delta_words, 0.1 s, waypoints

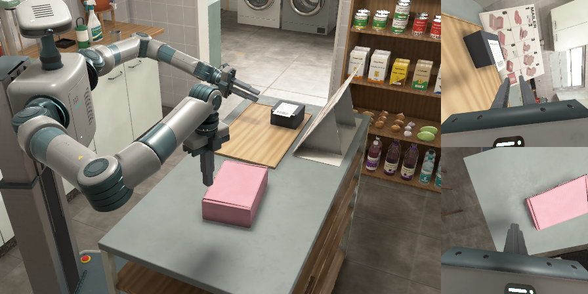R -48 774 1073, 0 100 0, 75 0 66, 0. L 135 833 1757, 85 24 -46, 16 -96 -21, 26. Base. Camera 992, -1 52 85, 100 1 0

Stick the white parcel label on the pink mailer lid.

R down 1 tipaway 0 L right 17 down 38 away 14 tipnear 3 ccw 1 B500500500
